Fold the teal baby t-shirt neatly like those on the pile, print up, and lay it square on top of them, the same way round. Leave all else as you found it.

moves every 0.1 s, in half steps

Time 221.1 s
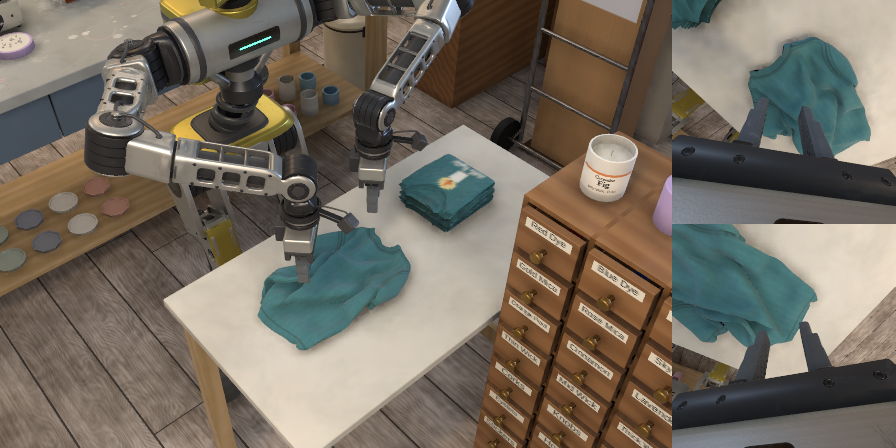C544 R479745480500600500489500401036e409673482 L510746526500600500489500401037e547665582

L457512508498478498500
L457514508498476500500
L457518508498476500500
L457518508498476500500
L457518510498474500500
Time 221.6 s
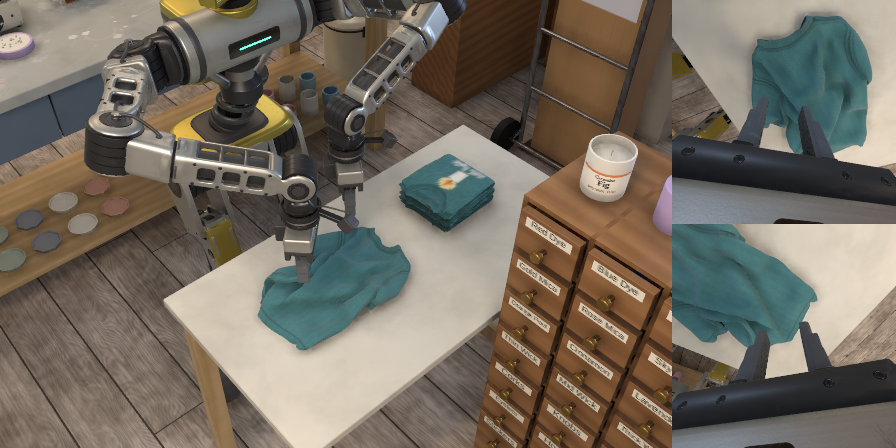C544 R479745480500600500489500401036e409673482 L498751528502600498513498401037e542664576

L457518508498472500500
L459518508498472500500
L461520508498472500500
L461522510498472498500e472498475
L461522508498470498500e467498472
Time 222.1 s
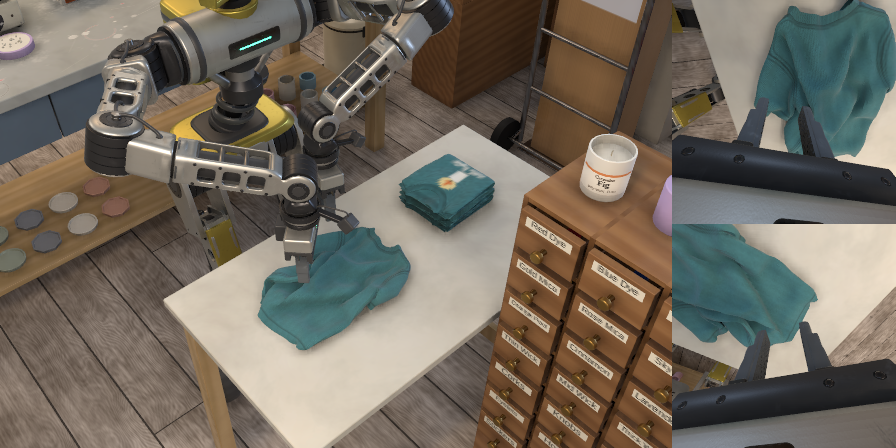C544 R479745480500600500489500401036e409673482 L486756530504600497539496408037e536665569

L463520506498470500500e468502475
L467520507498470500500
L469522507498470500500
L471522505498468500500
L474522503498468498500
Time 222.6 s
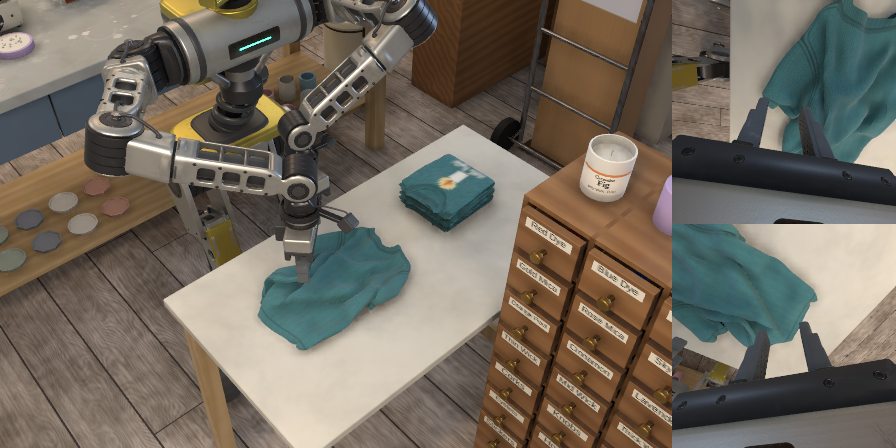C544 R479745480500600500489500401036e409673482 L477762532505600496565494424037e528667563

L476524504498470498500
L479524504498470500500
L484522502496470500500
L486520503496470500500
L488522503498470500500
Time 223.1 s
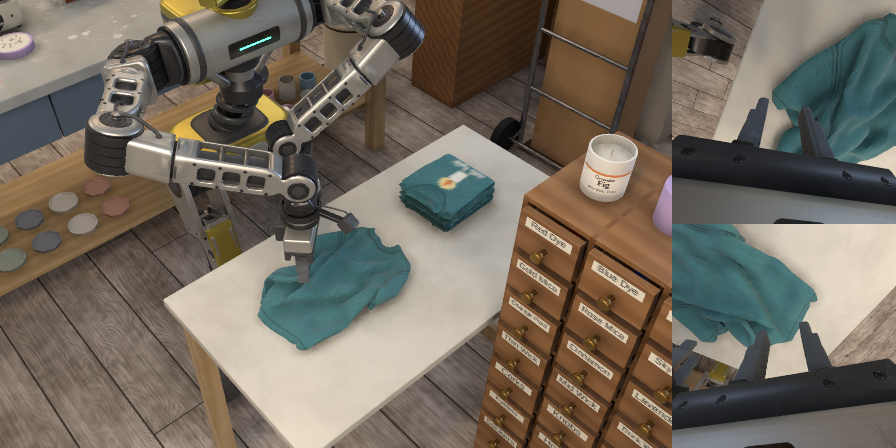C544 R479745480500600500489500401036e409673482 L472769533508600496584491446037e521670558

L492522503498472498500
L496522502498474498500e497522494
L498524502498478500500e506538497
L502524502500488500500
L502522502
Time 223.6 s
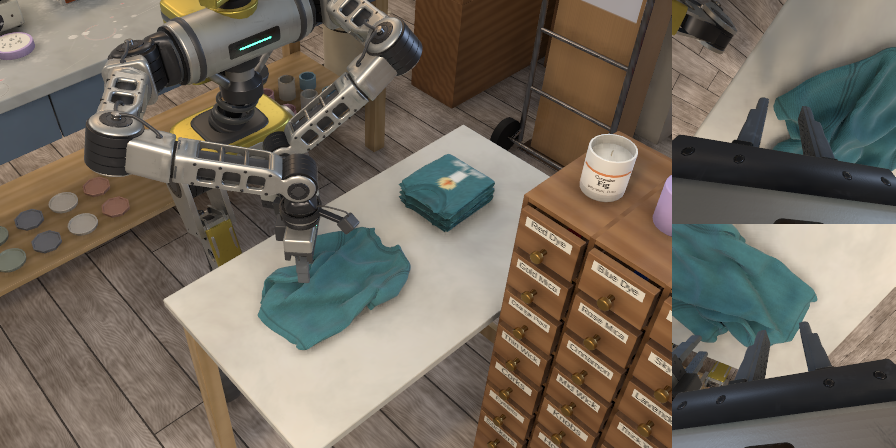C544 R479745480500600500489500401036e409673482 L472775533509600497592490463037e521677557

L498522500e500520498
L498522500e506526501
L500520500e506528501
L498516500e504526500
L498516500
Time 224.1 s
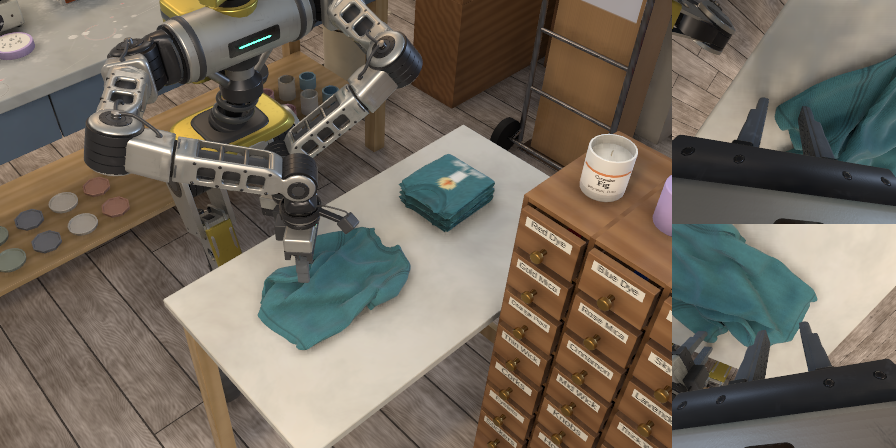C544 R479745480500600500489500401036e409672482 L471781533509600497592490462037e521684556

L498516498
hold
L500504498
hold
hold
L502504498498500500497
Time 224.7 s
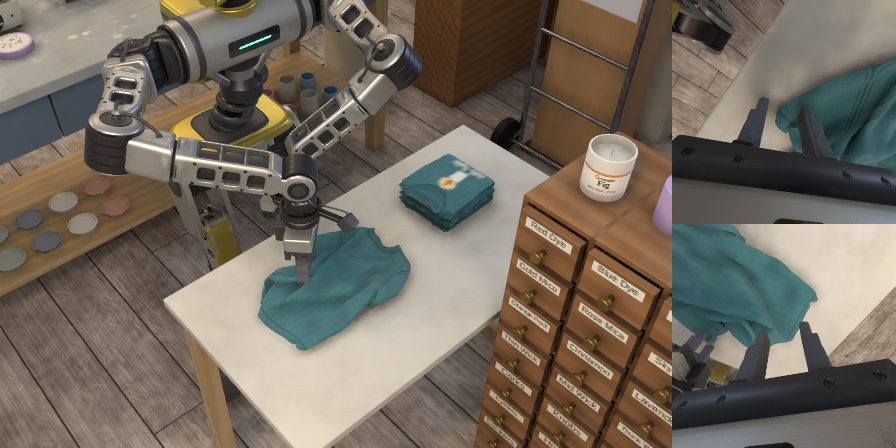C544 R479745480500600500489500401036e409672482 L471782533509600497592490462036e521686556

L504506496498500498493
L509506495498498496500e500508500
L511506495498498496495e506510503
L513506495496500496500e504510502
L513506495497500494494
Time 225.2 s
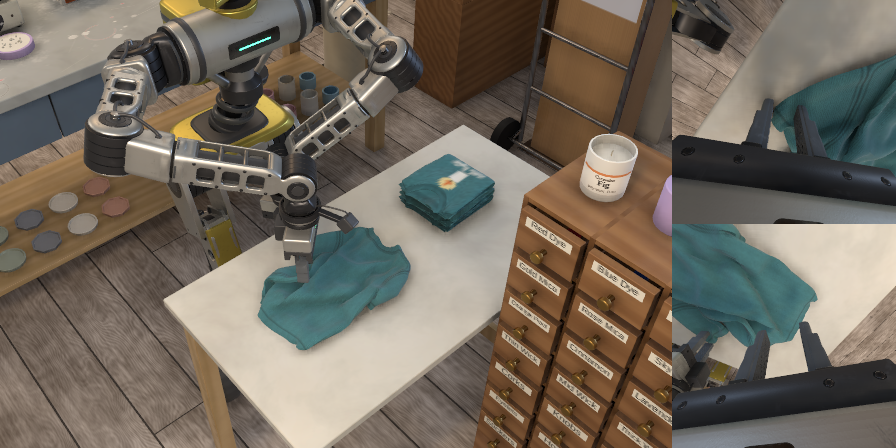C544 R479745480500600500489500401036e408673482 L471782533510599496592489462026e522687557

L515506495
L513506495499500494496
L513506495
L511506495499500494494
L513506493
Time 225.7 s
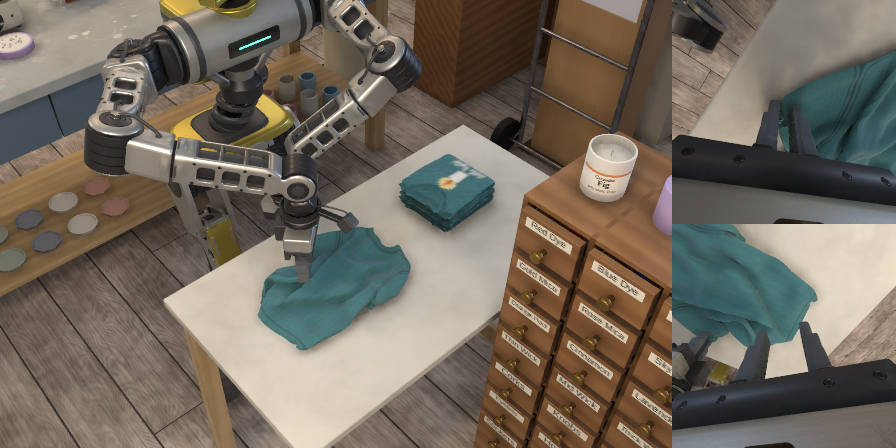C544 R479745480500600500489500401036e409673482 L473782532513599495591486462013e521687556

L511506495496498496497
L513508495497498494500
L511508495499500494497e500512500
Re500498500 L513506495e508512501
L510506497498500496500
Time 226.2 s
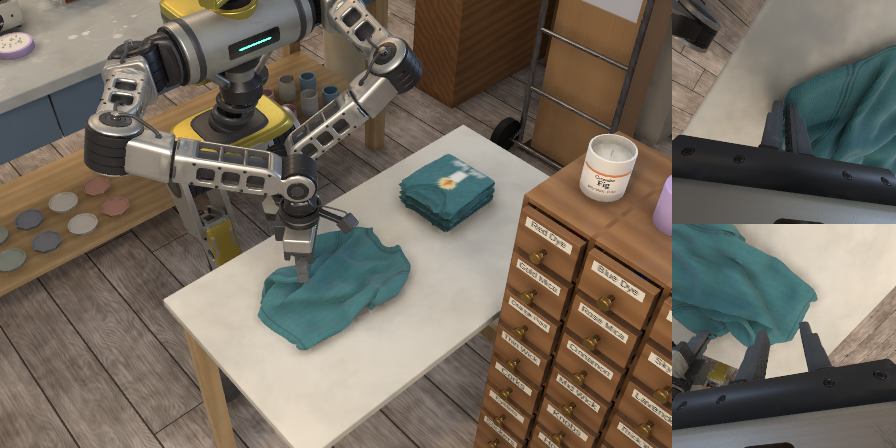C544 R479745480500600500489500401036e409673482 L474782532516598494591483463006e522688557

L506506499
L504506498498500496500
hold
hold
hold
R496504504500492500500 L504500500500502500500
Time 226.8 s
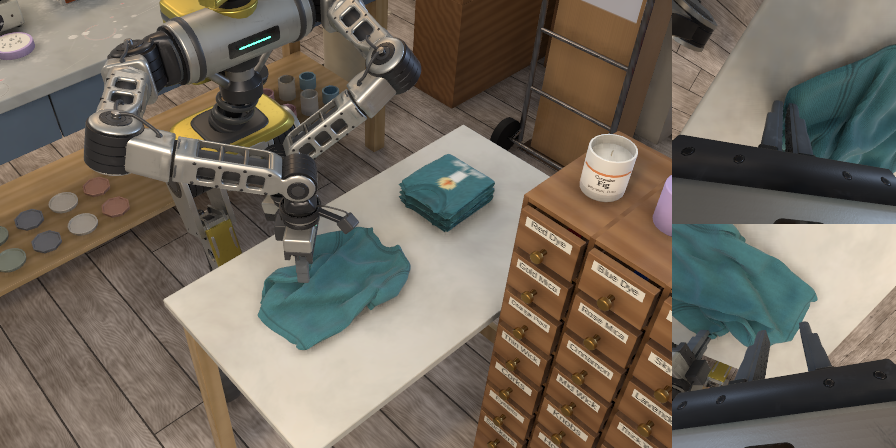C544 R479745480500600500489500401036e409672482 L474782532518598493591481463006e521688556

R491508507500486500500 L506496505500504500500
R487510509500482500500 L501490508500506502500
R485510509498480500500 L499484508500508502500
R485510509498480500500 L501480508500510502500
R485512511500478500500 L501478510500510504500
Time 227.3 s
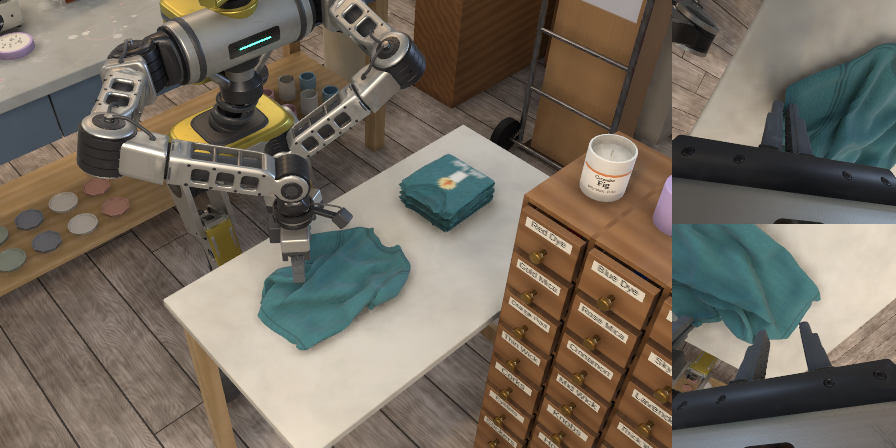C544 R475747482500600499506499400036e405673482 L475779533516598491589482457005e523685558

R483514510500476500500 L501478510502510504500
R481516510498476500500 L503480510502512504500
R481516512498474500500 L503480512502512504500
R481516512500474500500 L505478515502512504500
R479516510500474500500 L505478515502512504500
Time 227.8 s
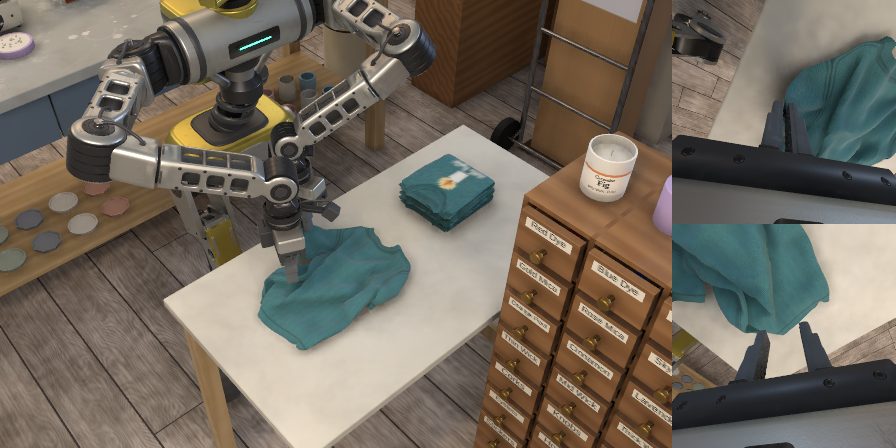C544 R471751485501600498528498404036e401675481 L476773536511599491585486449005e528680561

R479516510498472500503 L506478517500514504495
R479516512498472500500 L506478517500514504500
R479516512500472502500 L508480517502512504500
R479516510500472502496e488502501 L508480517504512502500
R479516510498474500500e484502500 L508478517504512500500
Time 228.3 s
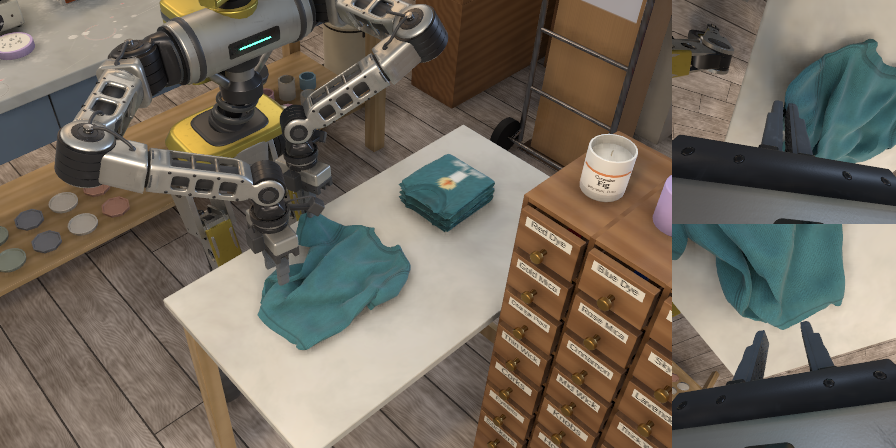C544 R464756488501600497555497416035e396677481 L478767541506599491577490437005e534675565

R479516512498474500500e482504500 L510480519504512500500
R479516510500474500500e484504502 L512482519504512500500
R481514510500474500500 L512484519504512502500
R483512510498474500500 L512484519504512502500
R481512510498476500500 L510488519504510500500e513482513
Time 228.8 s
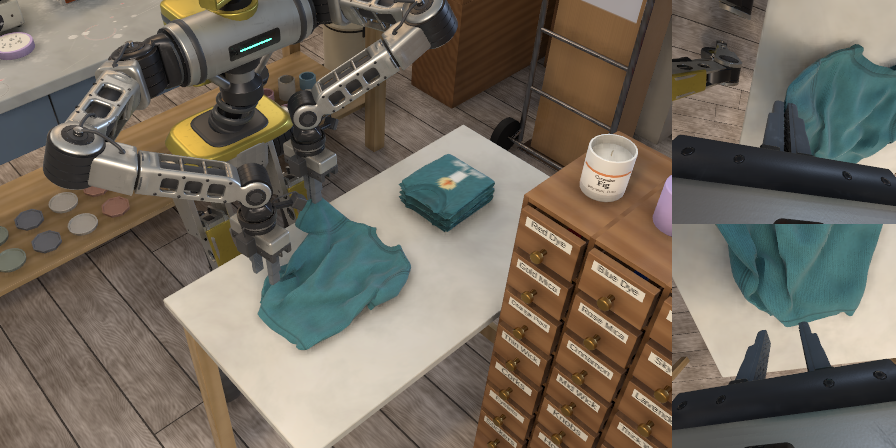C544 R459760491502600496574496433035e391678482 L481761547504600494569493428003e539671570

R481514510500478500500 L511492515504510500500e509484511
R483512508500480500500 L511492513502508500500
R485512509500480500500 L511490513502508500500
R487510509500482500500 L509490513502508500500
R489508507498486500500 L507494511502506500500
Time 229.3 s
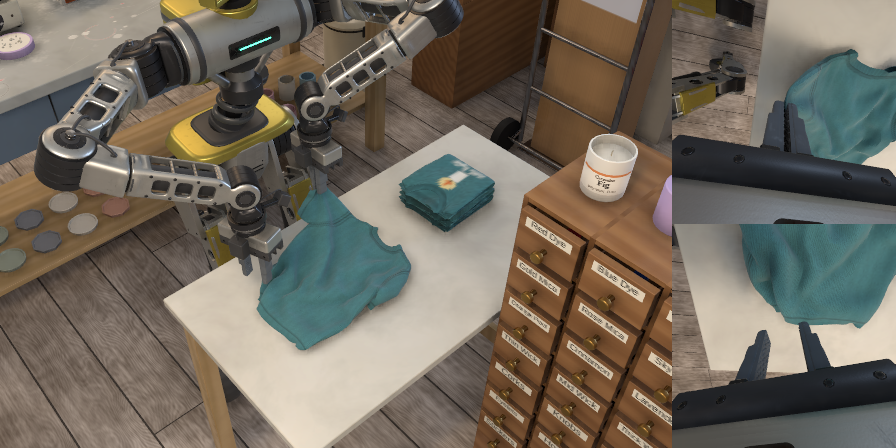C544 R454763494503600496586495449035e388679482 L484759551503600496563495423003e541668574

R494504503498492500500
hold
L500500500
hold
hold
R501506508500498498503
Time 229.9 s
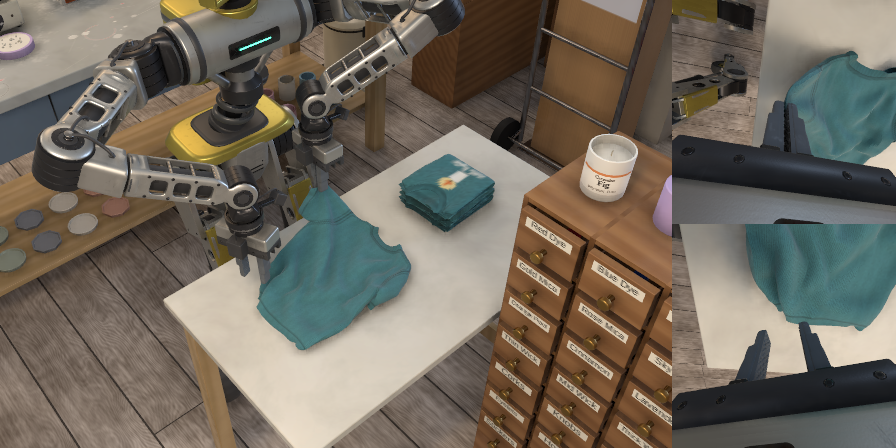C544 R453764494504600495588495453036e387679482 L484758551503600496562495422003e542668574

R500512516500494496500
R500514520500492496495
R500514520498492496500
R500516522499492494500
R500518522499492494500
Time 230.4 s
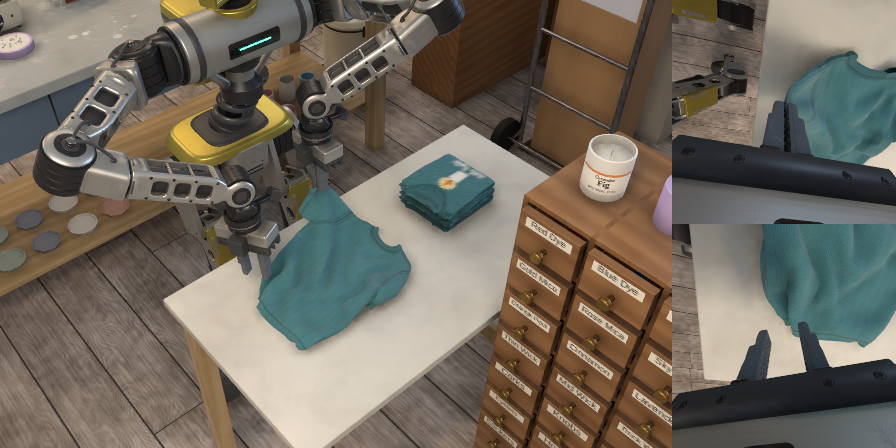C544 R453768499508600495591491459034e387682482 L484758551503600496562495422003e542668574

R500520518499492494500
R501522512499490494500
R499524508499492494503
R499526506498494496500
R500526502500496498500
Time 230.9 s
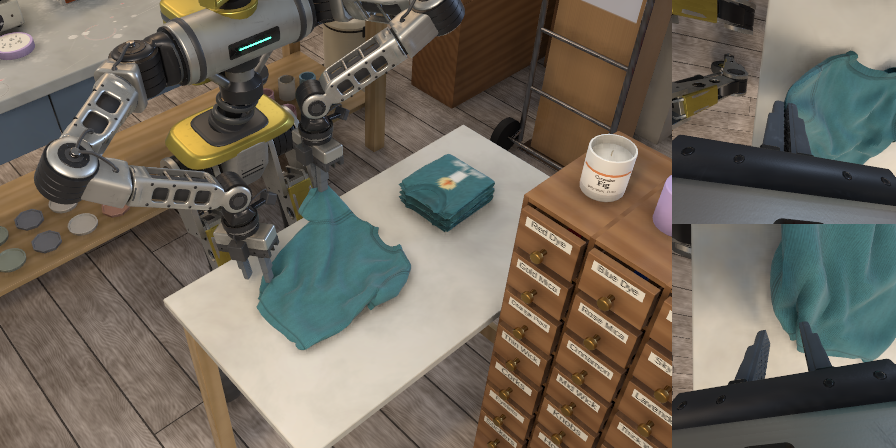C544 R453774503514599495593485466037e387686482 L484758551503600496562495422003e542668574

R502524500500498498496
R502524502
R500526502
R500524500e500520500
R500520500500500500496e500522502
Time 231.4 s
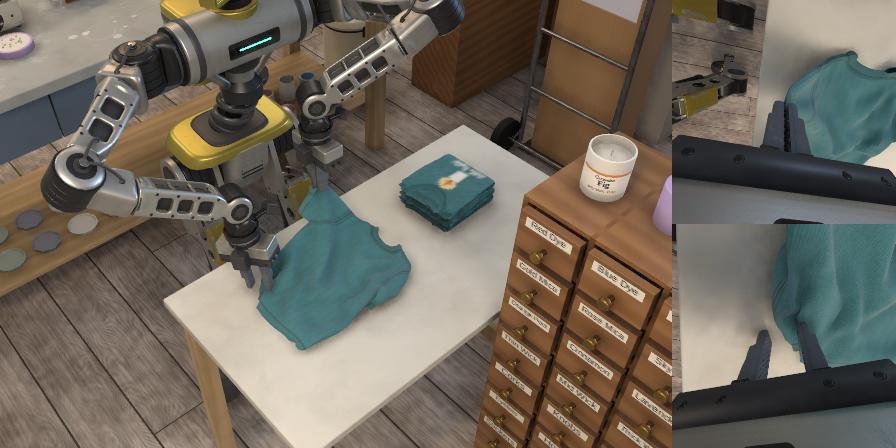C544 R454782503514599495593485467028e388690482 L484759551503600496562495422003e542668574

R502510498e498516502
R504506496498500498495e500510502
R506508497498500496500e500504500
R511506493499500494495
R513508493
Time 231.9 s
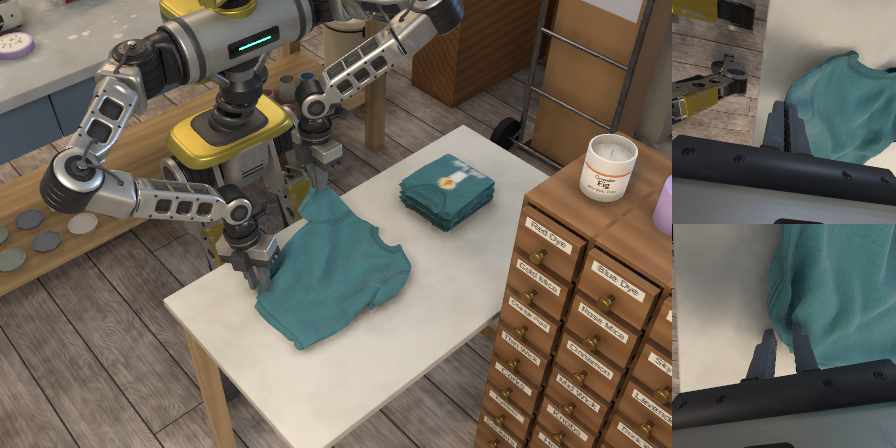C544 R454782503516599494593483467021e387692482 L484759552503600496562495422003e542668574

R511508493498502496496
R509508495499500494500
R515506495497500492493
R515506493497500492500
R508506499499500494497
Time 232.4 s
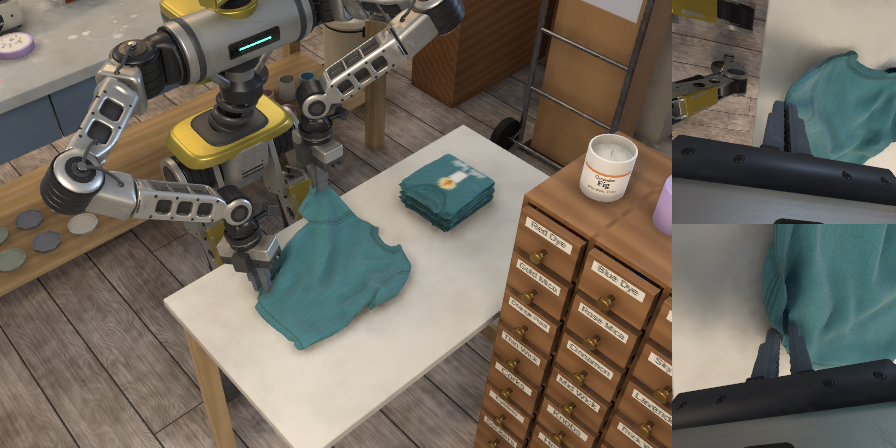C544 R455782502518598493592480467009e387692482 L484758552503600496562495422003e542668574

R510506497499500494500
R508504497498500496497
R510504497499500494500
hold
R500504500498500496500
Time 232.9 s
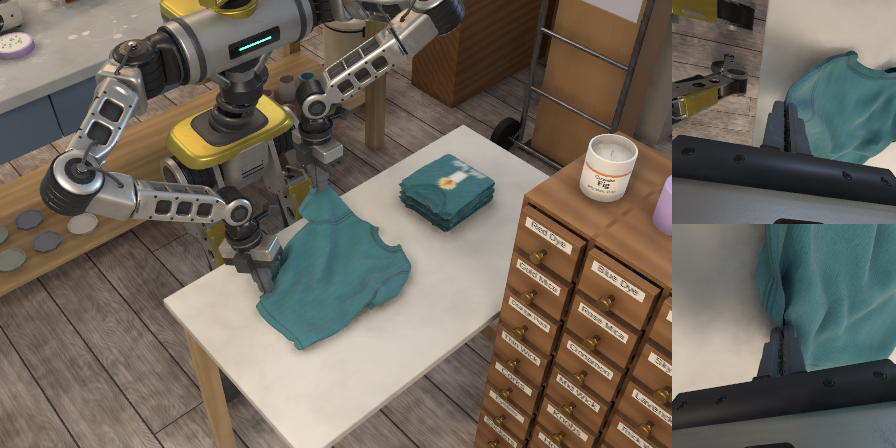C544 R457782502522597492592477467004e387693482 L484758552503600496562495422003e542668574

R500504500498500496500
hold
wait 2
R496500502500504500500 L500498498
R492494503502508502500 L503496494
R488488503502510504495 L503492492
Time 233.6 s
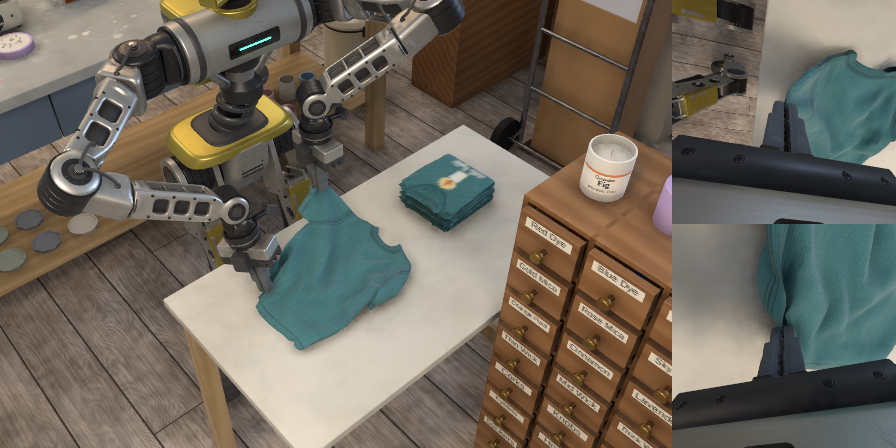C544 R456781502522597491590476465003e385693483 L484758551503600496562495422003e542667575

R488484503500510504500 L505488492498500498500
R490482503500512504500 L505486492
R492480501502514504500 L503486490498498500500
R492474499502516504500 L505484488498498498500
R490470497502518504500 L507480487498500498500
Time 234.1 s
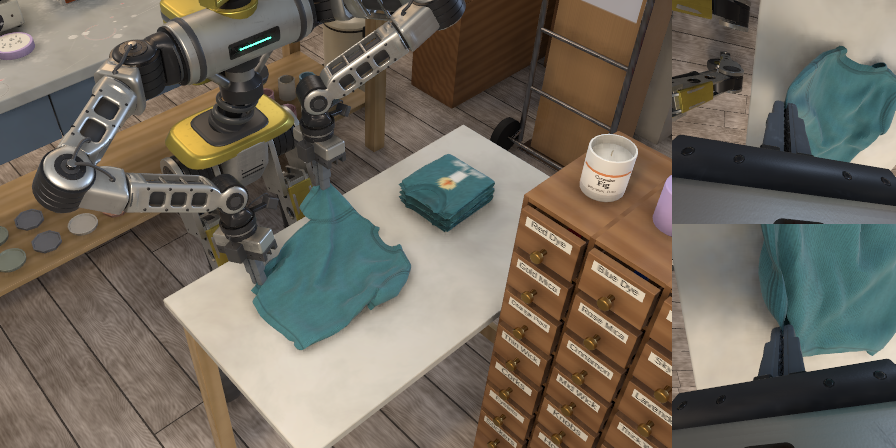C544 R453776502517598489586480453002e383691483 L486754548504600494563493423003e542665576

R490470497501518506500 L508478485498500498500
R492468499501518506500 L510476483
R494466499501518506500 L512472481496498498500
R494462497502518504500 L512468479
R497458494500514502500 L514464477496500496500
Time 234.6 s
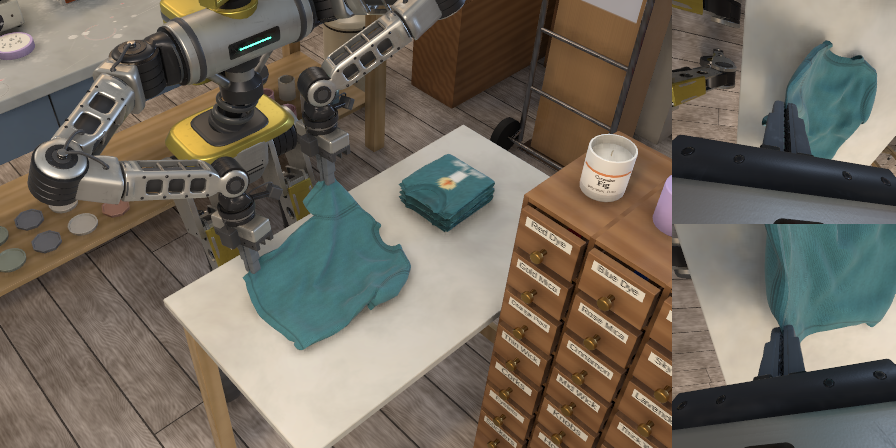C544 R451766502511599488578484439002e382687483 L489747543506599492564490424003e543661578

R503452488498510498500e492474503 L517460474494500495500e499488508
R508448483498508498500 L519454470494500495500e498472516
R514444477498508498500 L522446464494500495500
R519440472498508496500 L524438462494502495500
R522438466498508496500 L528434463494500495500
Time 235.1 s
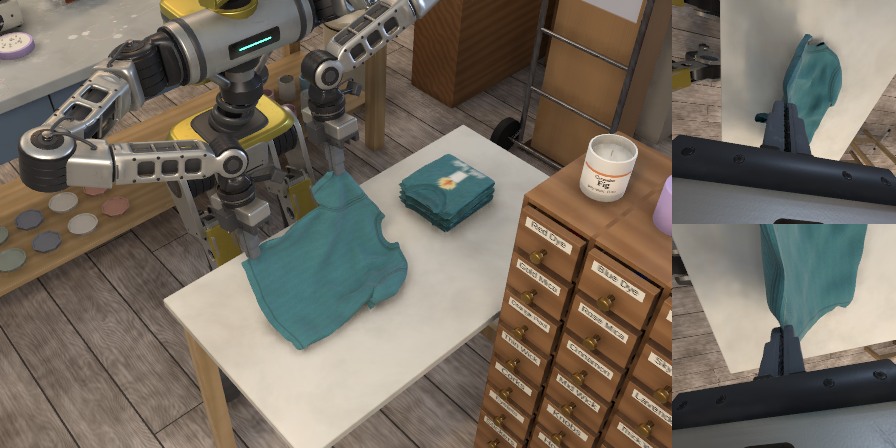C544 R454751497512598486572481433002e380680484 L494732534511599487563483424003e542654583

R526440464498510496500 L532436459493500493500
R530440463496510496500e512472499 L533436455493500493500
R528440463496508496500e514468501 L531434457494500495500
R528438463496508496500 L532434459492500495500
R526442460496508496500 L532440459493500493500
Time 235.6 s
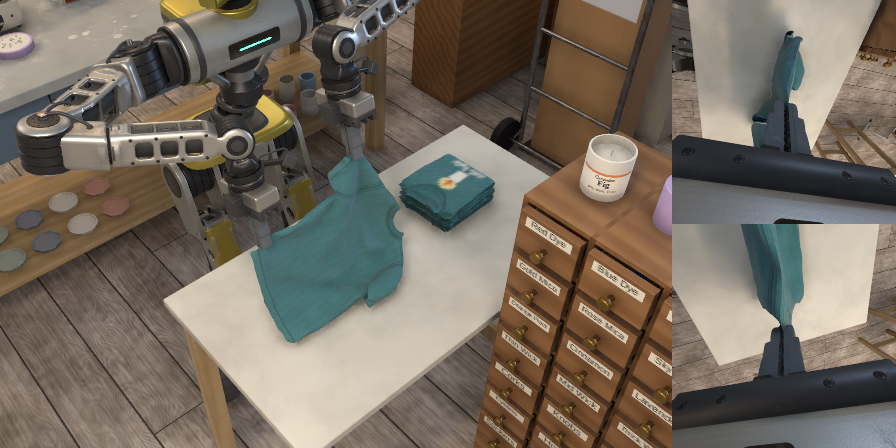C544 R461734486515597482565477427002e382673484 L503714523515597481562476425003e542648587

R526448460496508496500 L534446459495500493500
R526452460496504496500 L530452459494500495500
R526452464494502495500 L529452457492500495500
R526452462494500495500 L527452456493500493500e483484492
R528454461494500495500 L529454457495500493500
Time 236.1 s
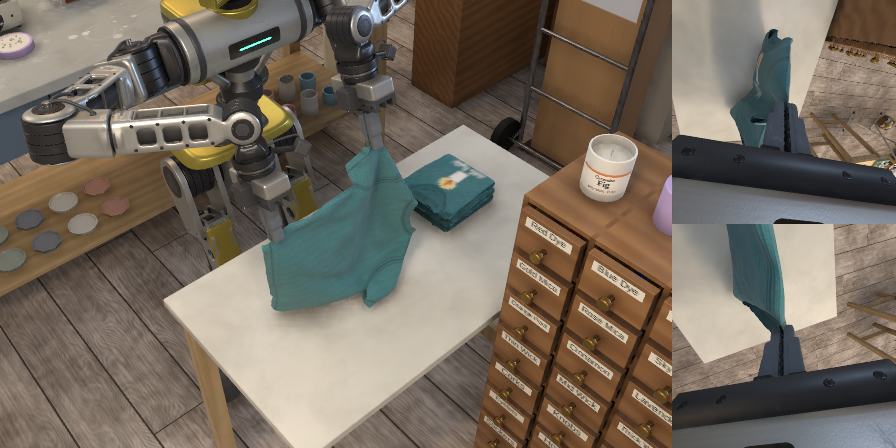C544 R469720476518596478561471426002e386668484 L511700511520595476561468427003e539645586

R528456461494500495500 L528458459494500495500
R528460463494500495500 L526460460492500495500
R528460465494500495500 L526462462493500493500
R528462465494500495500 L526464464494500495500
R526466462494500495500 L526466466494500495500
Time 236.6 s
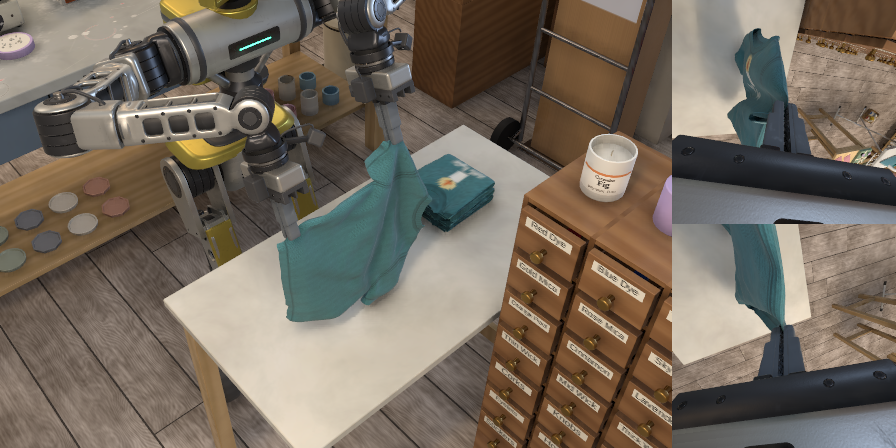C544 R476708465522594474560466428002e393665484 L519689500524593471559462429003e535644582

R524470462494500495500 L528468467494500495500
R522470464494500495500 L526468466494500495500
R522470466494500495500 L524472466494500495500
R521472468 L523476470494500495500
R521476472496500498500 L521480472
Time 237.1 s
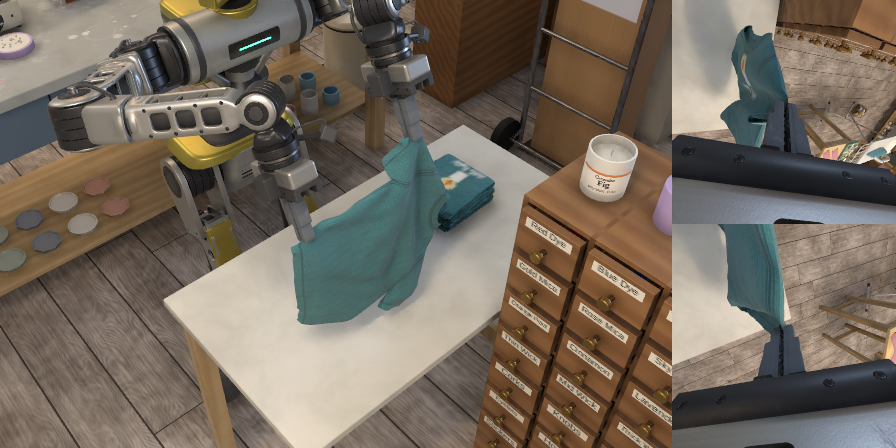C544 R482701456525592470559461429002e399663484 L525681492528590467558457430003e530644578

R521480476496500498500 L517482472496500498500
R518482478496502498500 L515484473496500496500
R516486480496500498500e516490504 L514486477496500496500
R512488479496500496500 L516488482496500498500
R510488483 L514488485
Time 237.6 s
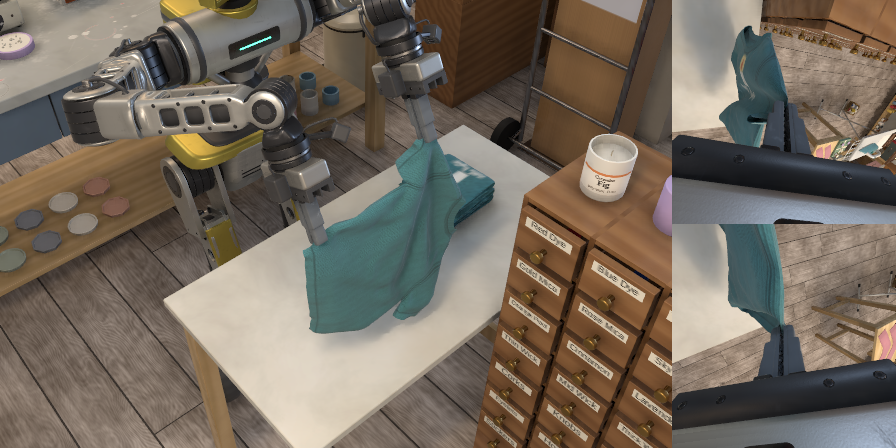C544 R487695449527590467558457430002e404661485 L531676485530588464556453432003e526645573

R509490487498500498500 L509490487496500498500
R505494492498500500500 L505494492
hold
R500500500
hold
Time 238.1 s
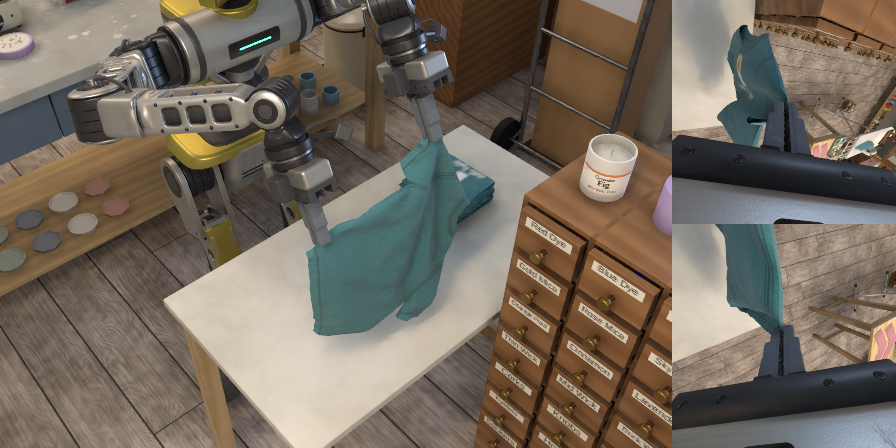C544 R489694447528590466557456431002e406660485 L532675483531588463556452433003e525645572

hold
hold
hold
hold
hold
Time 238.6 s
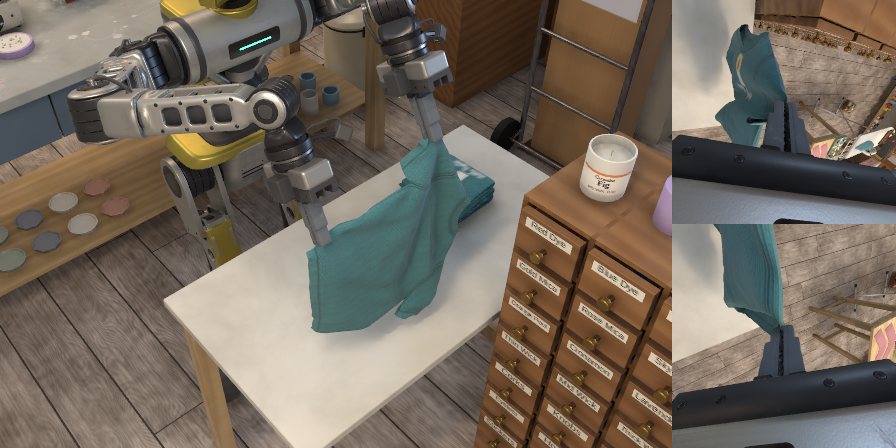C544 R489694447528590466557456431002e406660485 L532675483531588463556452433003e525645572

hold
hold
hold
hold
hold
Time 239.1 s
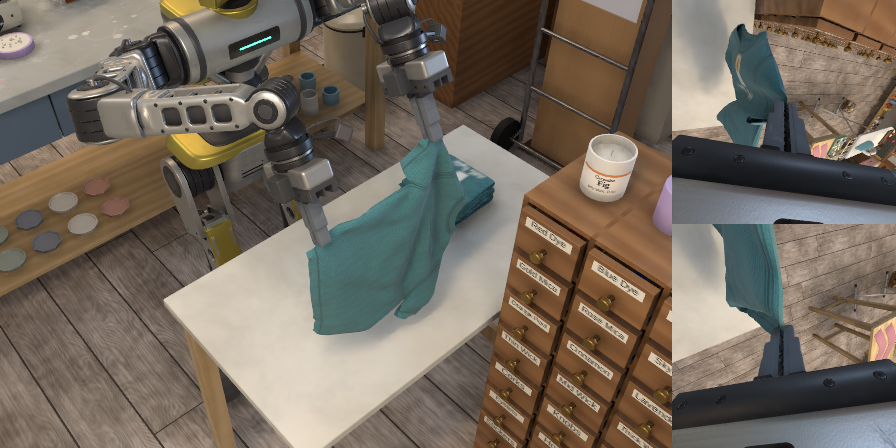C544 R489694447528590466557456431002e406660485 L532675483531588463556452433003e525645572

hold
hold
hold
hold
hold
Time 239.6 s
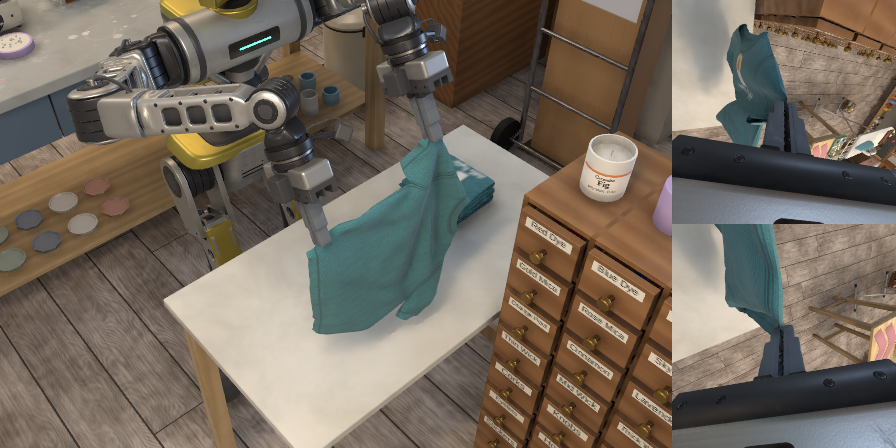C544 R489694447528590466557456431002e406660485 L532675483531588463556452433003e525645572

hold
hold
hold
R493506509 L493510511
R484514516 L486518523
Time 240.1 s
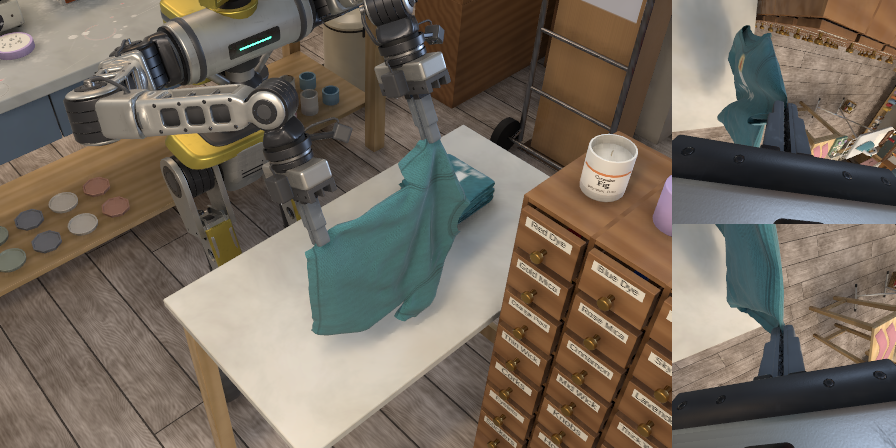C544 R488695449528590466557456431002e405661485 L531677485531588463556452433003e526645573

R484518520 L483520526
R484520520 L481520524
R484524520 L483524524
R484524520 L486526523
R484526520 L484526520
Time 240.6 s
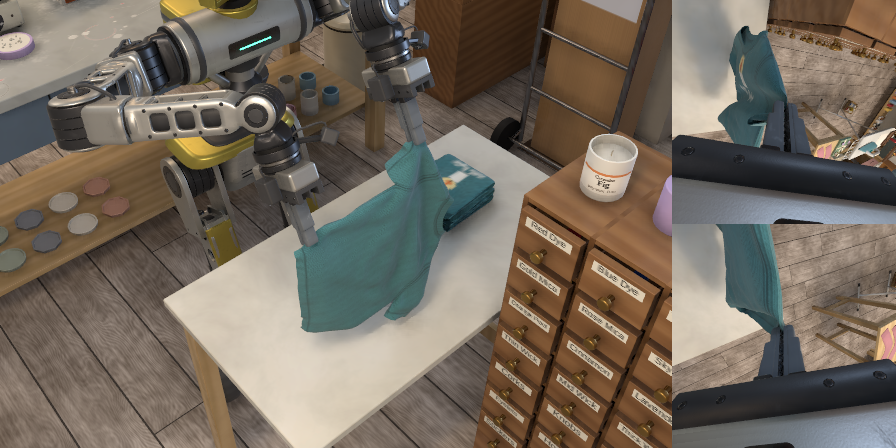C544 R483701454528590466557456431002e398663484 L526683491531587463556451433003e532644579

R484528518 L482526520
R484530518 L484530520e509496513
R484532520 L486532521
R484534520 L484532522
R484536522 L481534526
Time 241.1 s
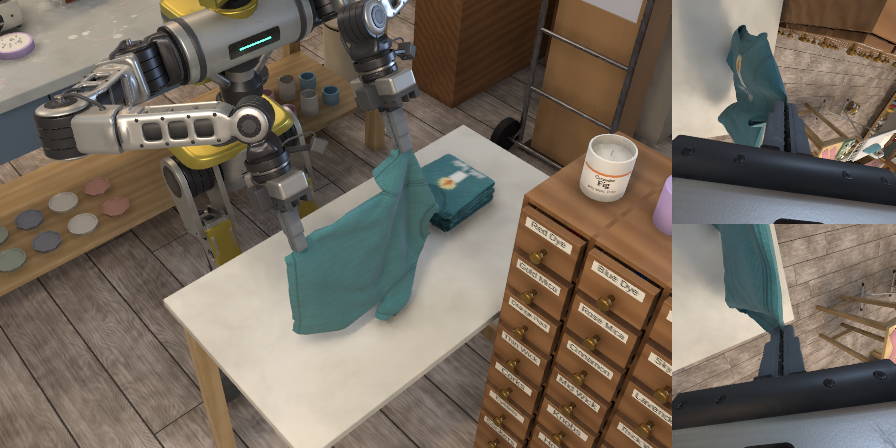C544 R479710460528590466557456431002e392666484 L522692497531587463556451433003e535644583

R483536524502500500500 L481536528502500502500
R481536524 L481536528
R481536526502500502500 L479536526
R479534528e484504502 L477536528502502502500
R477530530504500502500 L475530532504500502500
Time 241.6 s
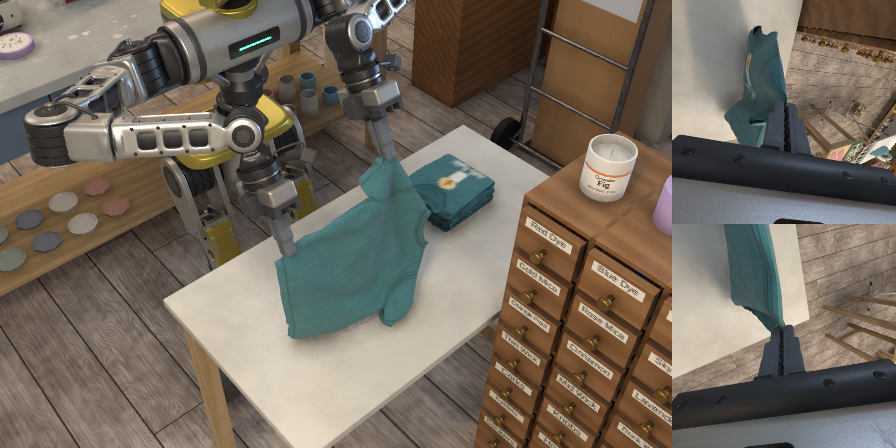C544 R473720467527591467558458430002e387669484 L516702505529589464556453432003e538645585

R477524532504500502500 L474524534504500502500
R474520536504500502500 L472520535504500502500
R470518537504500502500 L470520539504500502500
R470518537504500504500 L470518539504500502500
R472520535504500504500 L470518535504500502500e497492506
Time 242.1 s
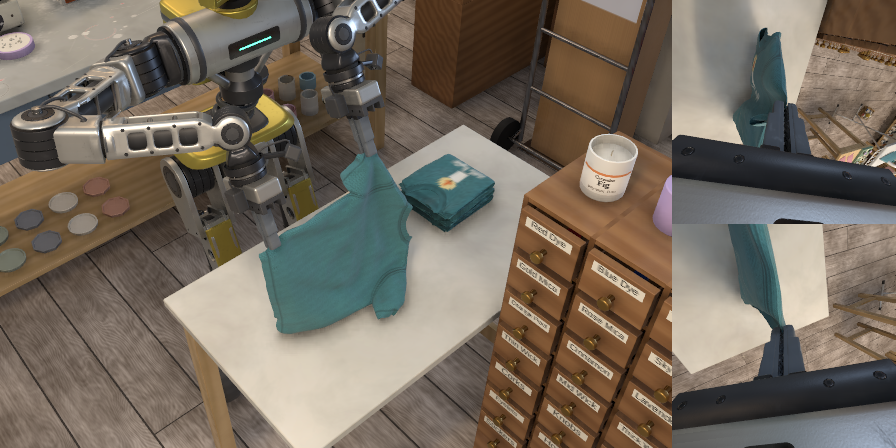C544 R466725477524592471559462429002e381672485 L508707516527590467558457431003e539645587

R475524532506500505500 L472522533506500505500e498494504
R475528530506500505500 L475528532508500505500
R477528530506500505500 L479530528506500505500
R479528526506500505500 L479532526506500505500
R481532526506500505500 L481534526508500505500
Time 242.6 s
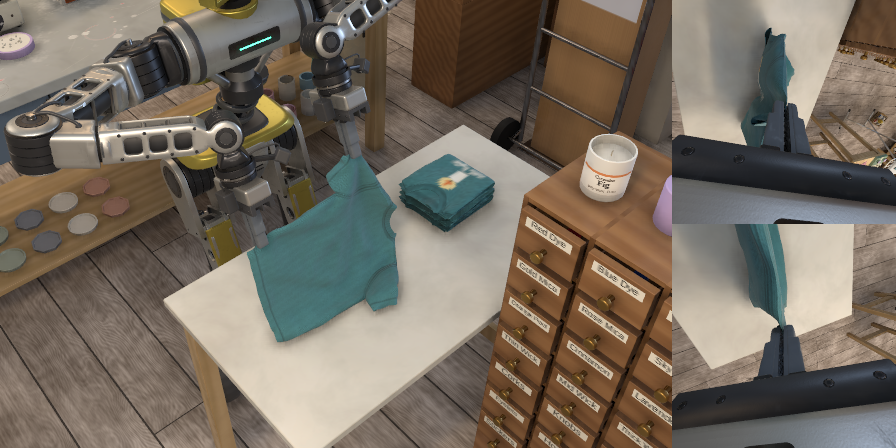C544 R460732485521595475560467427002e377674486 L502714523524593471559462429003e539645587

R481536526506500505500 L481536524508500505500
R481536526508500505500 L481534524505500507500
R483534526508500505500e498506500 L481534524505500507500
R481536526506500505500e498504500 L481534524506500505500
R481536524506500505500 L479534524506500505500
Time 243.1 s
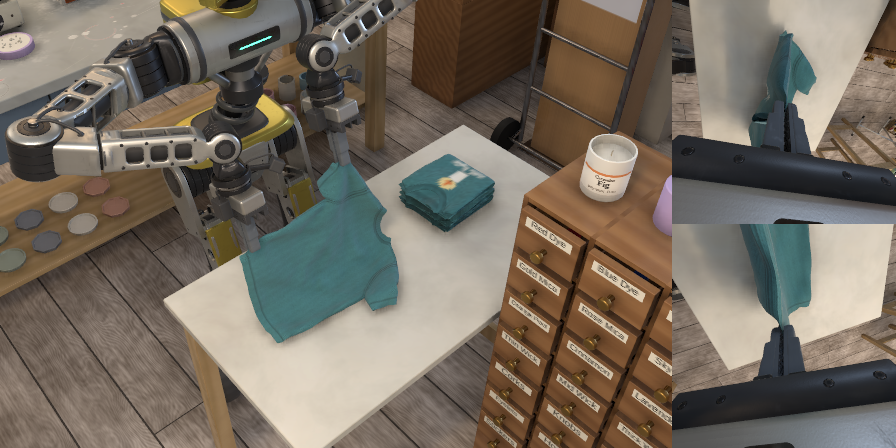C544 R454743493516597481562475425002e376677486 L496725531519596477561470427003e540648584

R481536524506500505500 L481534524506502505500
R481534524506500505500 L483534524506500505500
R481532526508500505500 L481534524508500505500
R481534528507500507500 L479532524508500505500
R479534528505500507500 L479532526507500507500
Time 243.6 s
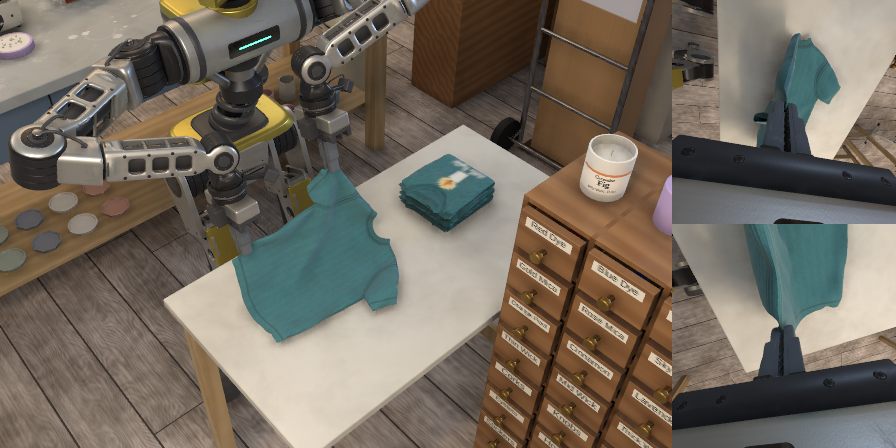C544 R449753500511599487563483424002e376681485 L490734537514598483562478425003e540652581

R479534528506500505500 L479532524505500507500
R477534526508500505500 L480532522506500505500
R475532524508500505500 L482530520506500505500e493510487
R480528522506500505500 L486528521505500507500
R484524522506500505500 L486526521508500505500
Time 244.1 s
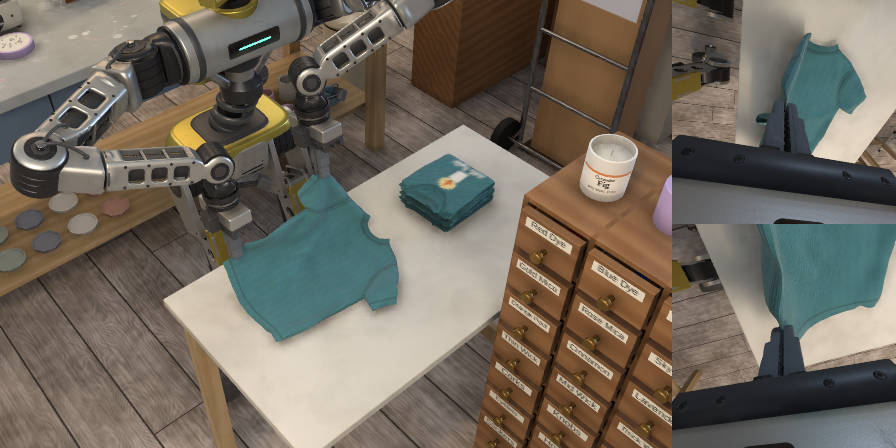C544 R443762507507599492563490423002e375685485 L486743544509599489563485424003e539656577

R486524521506500505500 L486524519508500505500
R486522519506500505500 L486520515506500505500
R486516517506500505500 L488516515504500504500
R486514517504500504500e500502498 L490512515504500504500
R488512515504500504500e506502499 L491512513504500502500
